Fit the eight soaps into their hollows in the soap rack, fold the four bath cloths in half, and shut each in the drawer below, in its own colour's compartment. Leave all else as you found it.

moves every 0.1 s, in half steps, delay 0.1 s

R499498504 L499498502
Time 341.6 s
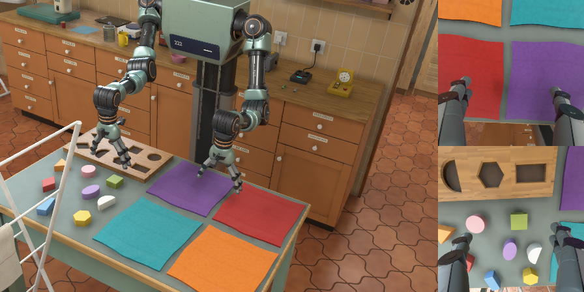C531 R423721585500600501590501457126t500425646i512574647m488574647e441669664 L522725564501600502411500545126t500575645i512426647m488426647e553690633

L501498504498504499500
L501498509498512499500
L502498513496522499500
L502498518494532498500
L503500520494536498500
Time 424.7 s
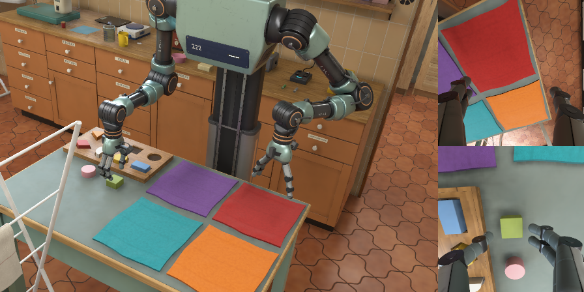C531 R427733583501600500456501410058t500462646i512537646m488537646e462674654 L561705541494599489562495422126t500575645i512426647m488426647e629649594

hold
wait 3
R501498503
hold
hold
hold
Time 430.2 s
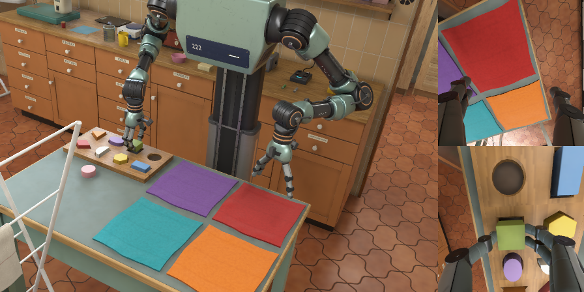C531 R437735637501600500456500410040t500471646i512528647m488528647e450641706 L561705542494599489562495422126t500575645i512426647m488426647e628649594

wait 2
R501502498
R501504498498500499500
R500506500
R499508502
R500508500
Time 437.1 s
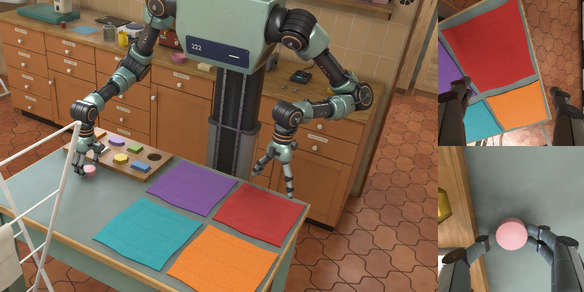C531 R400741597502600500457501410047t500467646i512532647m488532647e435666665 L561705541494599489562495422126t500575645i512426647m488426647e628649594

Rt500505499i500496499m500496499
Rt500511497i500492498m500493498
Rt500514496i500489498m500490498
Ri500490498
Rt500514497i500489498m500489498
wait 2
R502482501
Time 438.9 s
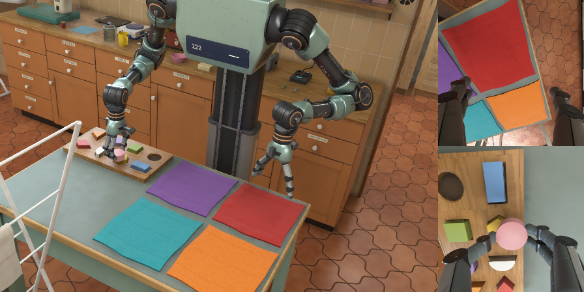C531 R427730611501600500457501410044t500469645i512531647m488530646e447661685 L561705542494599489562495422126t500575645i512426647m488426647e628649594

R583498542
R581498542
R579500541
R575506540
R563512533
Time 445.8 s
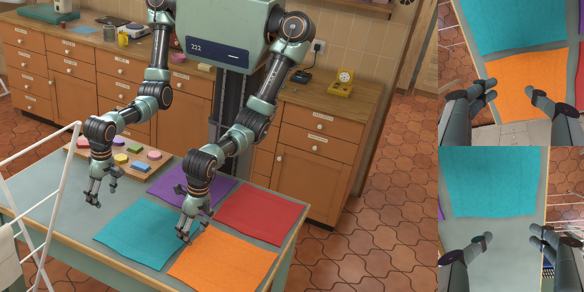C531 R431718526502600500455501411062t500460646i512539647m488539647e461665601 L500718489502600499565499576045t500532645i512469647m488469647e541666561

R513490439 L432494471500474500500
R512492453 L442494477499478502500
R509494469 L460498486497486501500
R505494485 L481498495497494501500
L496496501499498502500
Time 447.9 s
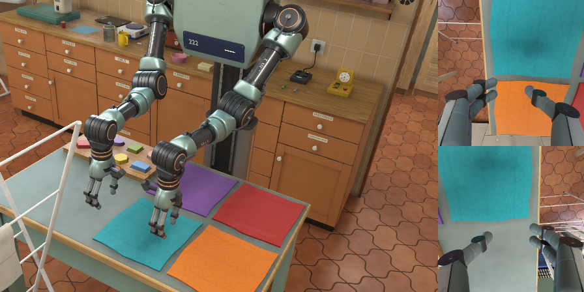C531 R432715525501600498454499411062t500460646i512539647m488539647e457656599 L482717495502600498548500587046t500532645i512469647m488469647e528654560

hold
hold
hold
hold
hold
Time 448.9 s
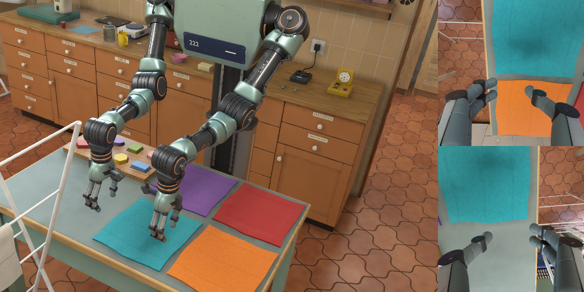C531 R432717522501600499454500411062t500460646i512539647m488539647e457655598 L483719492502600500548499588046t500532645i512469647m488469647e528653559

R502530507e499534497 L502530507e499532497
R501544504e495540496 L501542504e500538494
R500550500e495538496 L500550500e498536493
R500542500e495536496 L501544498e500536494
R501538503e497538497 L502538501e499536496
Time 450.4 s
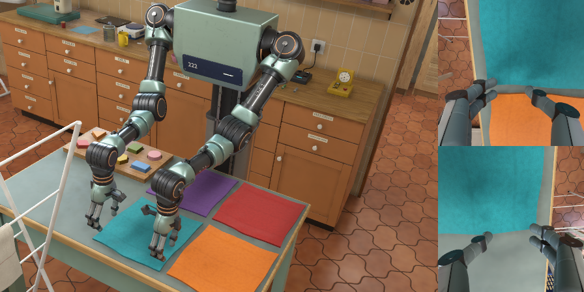C531 R432736522501600499454500411061t500460646i512539647m488539647e457675598 L483738492502600499548500587046t500532645i512469647m488469647e528673559

R503506492t500505500i500495500m500495500 L491506501
R503508491t500505500i500495500m500495500 L489506500
R505510487500498500500t500504499i500497499m500497499 L487508500
R505510485t500502500i500497500m500497500 L485510499500498500500
R507512487t500505499i500496500m500497500 L485512499
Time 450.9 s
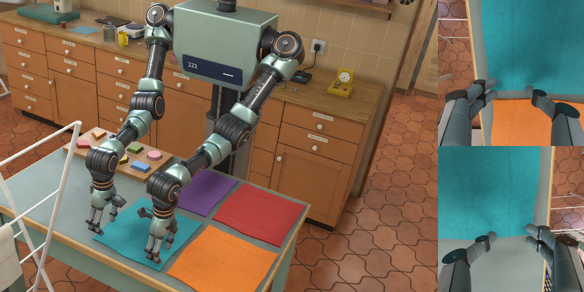C531 R433739519501600500454500411047t500468645i512532646m488532646e456673595 L480741492502600500548499588046t500532645i512469647m488469647e526671557

R507512487t500500501i500499500m500499500 L488512498
R504512495t500499500 L495514502
R502512501t500498500i500501500 L501512504
R501512504 L502510505
R501508503 L503508503
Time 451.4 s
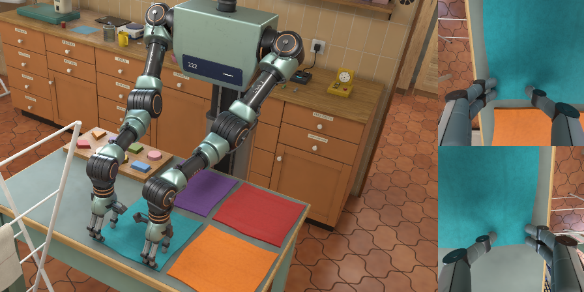C531 R434743516501600500455500411045t500468645i512530646m488530646e454669592 L477745491502600500548499588046t500532645i512469647m488469647e525667554

hold
L503504503500500500500
hold
Rm500501501
Lm500499500
R501502503499500502500 L502504505497500501500t500500501i500499500
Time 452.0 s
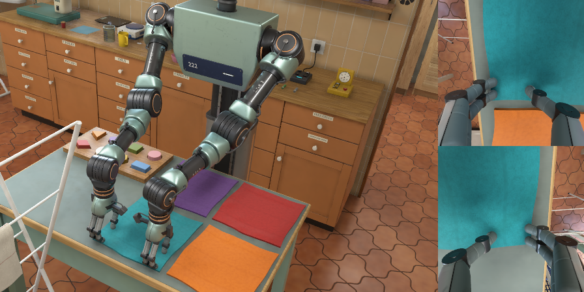C531 R434743516501600499455500411046t500468645i512531646m488531646e453668592 L477745491502600499548500588046t500532645i512469646m488469646e525667554

R501504503497500503500
Ri500501501 L502504505497500501500
Rt500501501
hold
hold
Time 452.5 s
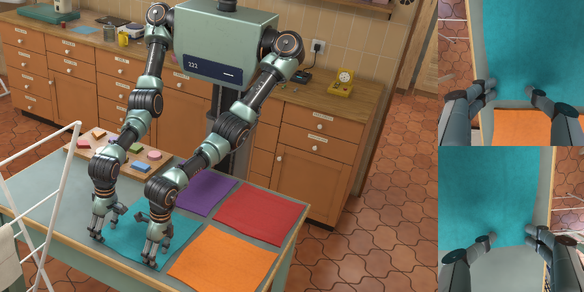C531 R434743516500600498455498411045t500468645i512530647m488530647e454669592 L477745492501600497548503588046t500531646i512469646m488469646e525669556

Rt500504500i500496500m500496500 Lt500495500i500504500m500504500
Rt500506500i500494500m500495500
Rm500495500 Lt500494500i500505500m500505500
Rt500501500i500494500m500494500 Lt500499500i500505500m500505500
Rt500501499i500494499m500494499 Li500505500m500505500
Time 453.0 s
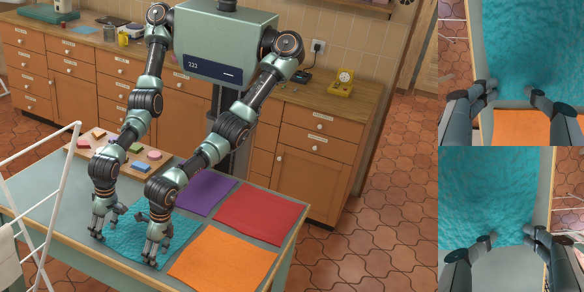C531 R434743516500600498455498411041t500469646i512527647m488528647e454669592 L477745492501600497548502588042t500530646i512471647m488471646e525669556

Ri500494499m500494499 Li500505500m500505500
Ri500494500m500494500 Li500505500m500505500
Rt500501500i500495500 Li500505500m500505500
R501504504i500495500m500495500 Li500506500m500505500
Rt500504499i500496499m500497499 Lt500496499i500503499m500502499
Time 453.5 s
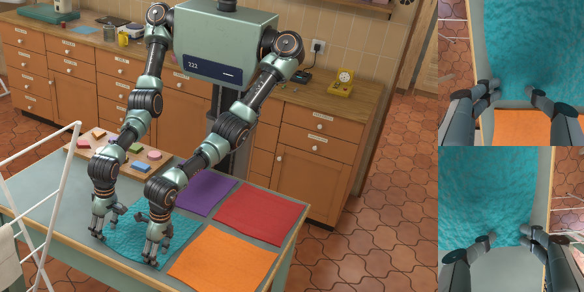C531 R434743516500600498455498411037t500467646i512522647m488521647e454669592 L477745491501600497548502588038t500532646i512475647m488477647e525669556

Rt500515496i500489496m500490496 Lt500485496i500511497m500510497
Rt500526492i500481493m500482493 Lt500473491i500519493m500518493
Rt500532487i500476489m500478490 Lt500467486i500524490m500523491
Rt500524490i500481492m500482493 Lt500475489i500520492m500519493
Rt500511497i500490498m500490498 Lt500490497i500510498m500510498
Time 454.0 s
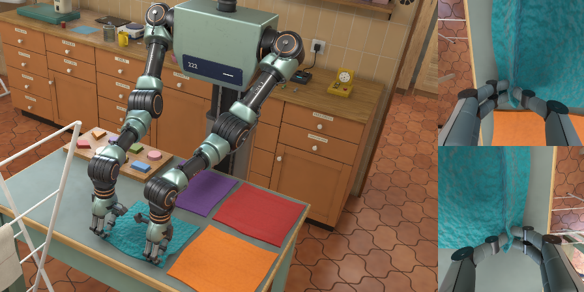C531 R434744516500600498455498411000t500488639i512505641m488506641e454670593 L477746492501600497548502588000t500509639i512492641m488493641e525669556

Rt500504500i500495500m500495500 Lt500496500i500505500m500505500
Rt500500502i500498501m500498501 Lt500500502i500501501m500501501
Rt500499502i500499501m500499501 Lt500502502i500500501m500500501
Rt500497502i500500501m500500501 Lt500503502i500499501m500500501
Rt500496502i500501502m500501502 Lt500504502i500499501m500499501
Rt500497501i500501501 Li500499501m500499501
Rt500498502i500503502m500503502 Lt500503502i500498502
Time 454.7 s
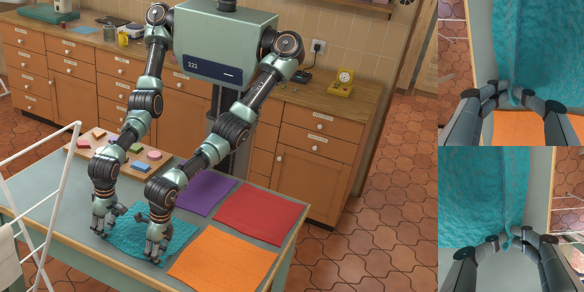C531 R434744516500600498455498411003t500485643i512505645m488506645e454670593 L477745492501600497548502588003t500512643i512492644m488492644e525670556

Ri500507501m500507501 Lt500503502m500498502
Ri500509502m500509502 Lt500503502
Rt500498502i500510502m500509502
Ri500509502m500508502
Rt500497503i500508502m500508502
Ri500507502
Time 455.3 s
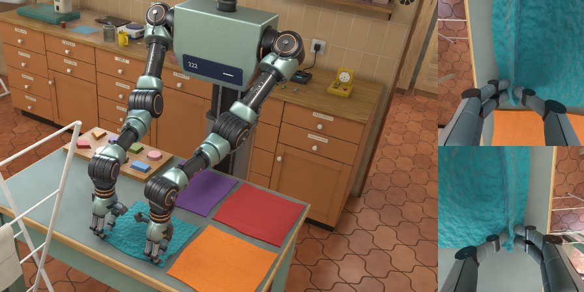C531 R434743516500600498455498411009t500486644i512512646m488512646e454670593 L477745492501600497548503588004t500513644i512492645m488492645e525669556

Rt500496502m500506501
Rt500496502i500505501m500505501
Rt500504501i500497501m500497501 Lt500499500i500501500m500501500
Ri500496500m500496500 Lt500490496i500508497m500508496
Rt500505500i500495500m500495500 Lt500480490i500516493m500516492
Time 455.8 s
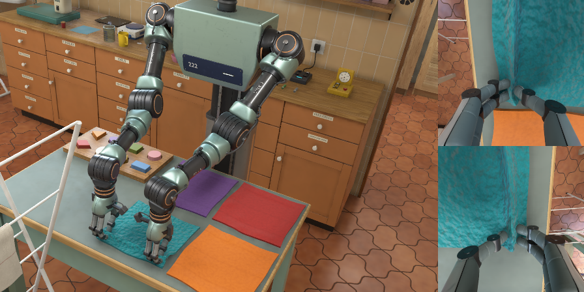C531 R434743516500600498455498411012t500486646i512515647m488516647e454670593 L477745492501600497548503588003t500513644i512492645m488493645e525669556

Rt500501499i500494499m500493499 L502502501t500475485i500520490m500520489
Rt500501499i500494500 Lt500476486m500520490
Ri500494500m500494500 Li500519490
Ri500494500m500494500
Ri500493499m500494499
Ri500492499m500493499
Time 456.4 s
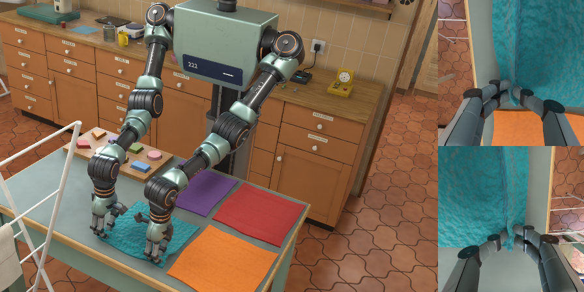C531 R434743516500600498455498411007t500486646i512510648m488510647e454670592 L477745492501600497548503588000t500510643i512494644m488495644e525669556

Ri500492499m500493499
Ri500493499m500493499
R502504505t500506498i500494498m500496498 L503498503
R504500508t500519492i500485493m500487494 L503494503
R503494510501500498500t500529484i500477487m500479488 L503486503502500501500
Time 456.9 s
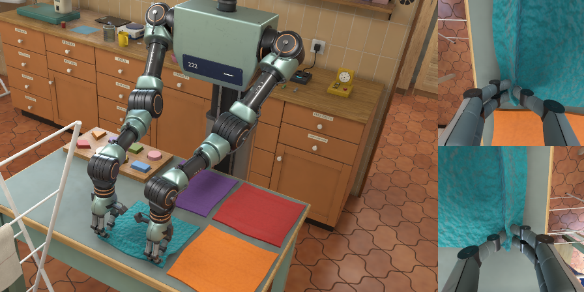C531 R433743516500600498454498411003t500485647i512505648m488505648e454670593 L477745492501600497547503588000t500510643i512494644m488495644e525670556

R505482510499500497500t500533480i500474484m500475485 L506478508503500503500
R506472513496500494500 L509472512502500507500
R508470518493500489500t500530481m500477486 L511470517504500512500
R508470520492500487500 L510470519507500515500
R507472522493500485500 L513472517509500516500
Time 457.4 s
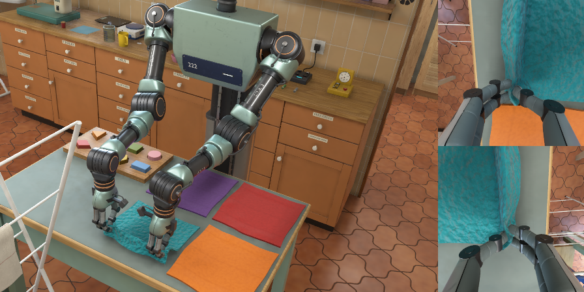C531 R435738519505600495454498411000t500489645i512503647m488503646e457674597 L479740494495600499547503588000t500510643i512494644m488495645e528674560

R509474522493498483500 L513476517509500516500
R511476523493500483500m500477487 L513478522508500518500
R512478526491500484500 L517478525508500518500
R513480528492500487500 L518480526509502516500
R515480529494500487500 L518482526508502513500
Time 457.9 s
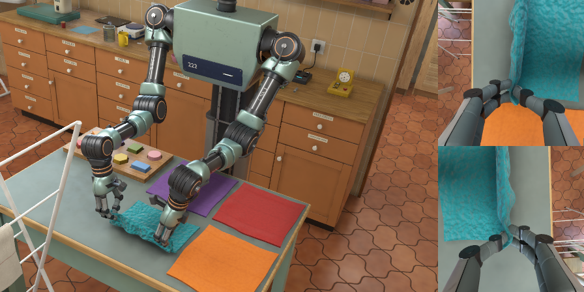C531 R438732524520597488454498411000t500489645i512503647m488503646e457681605 L482734499479598507547503588000t500510643i512495644m488495644e535681565

R513482528496500488500 L517484525507500511500
R513488530495500490500 L517486525506500508500
R515494529496500492500 L518492528506500508500
R515500529498500493500 L519498530504500508500
R517504529496500492500 L520504528504500508500
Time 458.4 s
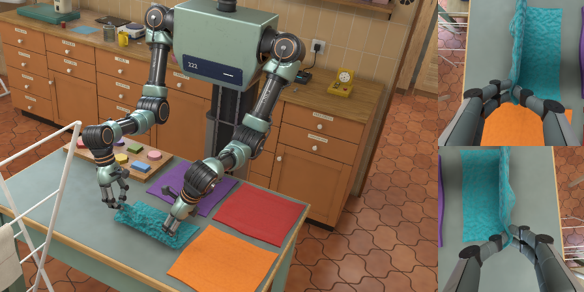C531 R442728532529594483454498411000t500489645i512503647m488503646e458686613 L486730506469594513547503588000t500510643i512495644m488495644e542686569

R514508531496498494500 L520510528504500506500
R513512530498498495500 L517512529502500505500
R513516528498500495500 L515514529502500505500
R515518529498500495500 L516516527502500505500
R514518526499500496500 L515518524502500505500
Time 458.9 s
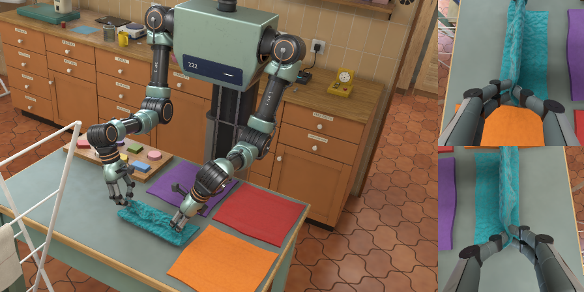C531 R445731538534592481454498411000t500489645i512503647m488503646e461690621 L490732513464592515547504588000t500510643i512495644m488495644e548690576

R513520524 L515522522
R511522523499500497500 L513524522
R508522520 L510520519
R505518515 L509518516501500503500
R505514510 L507514509
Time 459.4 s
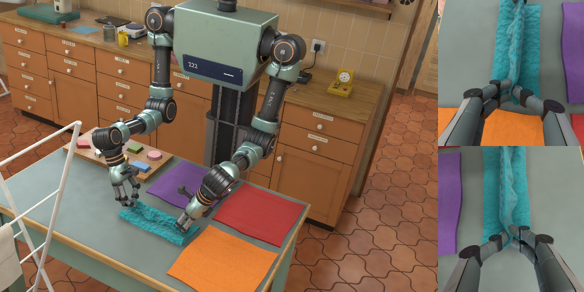C531 R449737545537591480454499411000t500489645i512503647m488503646e464692628 L493738519462591516546503589000t500510643i512495644m488495644e553692582

R504510508 L506512506
hold
hold
R500500500
hold
R501500503t500527484i500479488m500481489 L501498503t500479488i500516492m500516492
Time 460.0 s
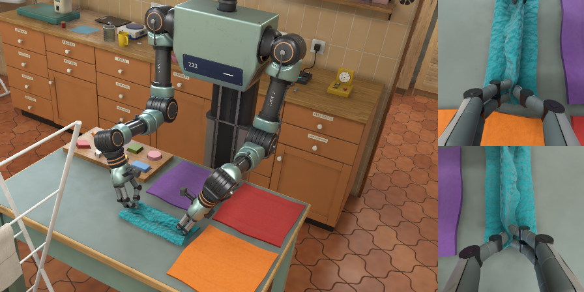C531 R450740546537591480454499411000t500489645i512503647m488503646e464692629 L494741521461591517546503589000t500510643i512495644m488495644e554693583

R502500507t500509494i500498496m500499497 L502498507t500496497i500499499m500499499
R504500512t500481501i500524501m500525502 L504498512t500521503i500475503m500474503
R508498518t500468501i500538500m500532502 L508498518t500533503i500468503m500465503
R510498519t500464501i500538500m500540501 L510500520t500535503i500467502m500464502
R508498518t500479499i500524499m500534497 L508498518t500520500m500479499
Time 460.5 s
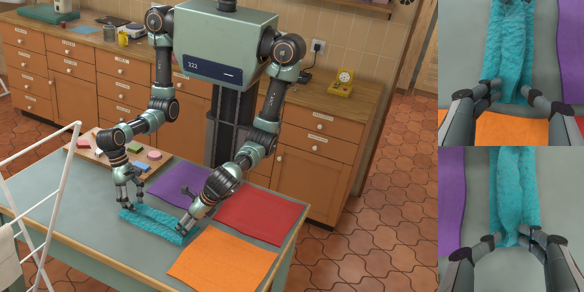C531 R451740549537591480454499411040t500469646i512528648m488525648e466693631 L496741524461591517546503589043t500532646i512472647m488472647e555693585

R504498512t500493499i500510499m500526496 L507498511t500507499m500487498
Ri500502500m500511498 Li500496499m500496499
Rm500497501 Lm500499500
Rm500491502
L499498502
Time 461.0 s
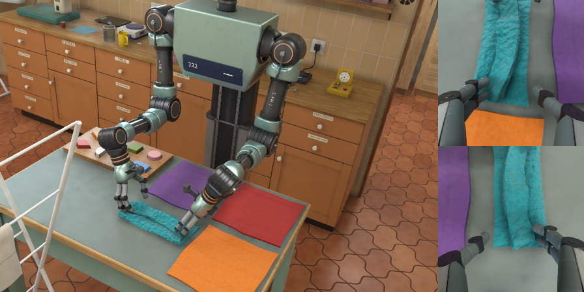C531 R452740551537591479454499411075t500456645i512543647m488552645e467693633 L497741526461591517546503589071t500544645i512457647m488456646e556694588

Rm500495501
R501498503
R501498503 L501498504
hold
R501498503
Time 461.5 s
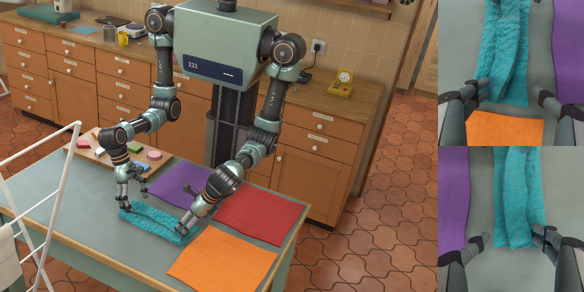C531 R452740551537591479454499411070t500456645i512543647m488543647e467693633 L497741526461591517546503589070t500544645i512457646m488457646e556694588

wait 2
R502500505 L502500505
R505502510 L503500510
R507502515 L505502515
R510500519 L510502520
R512500521499500497500 L513500524
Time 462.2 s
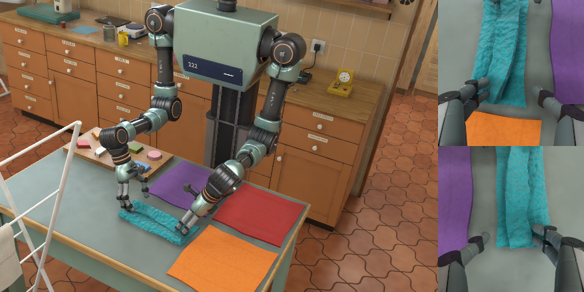C531 R453740552537591480454499411070t500456645i512543647m488543647e468693635 L497742527461591517546503589070t500544645i512457646m488457646e556694590

R511500523 L515498524
R511500523 L515498524m500501500
R512500526 L514500526
R514498526499500497500 L512500526
R514498526 L512498526
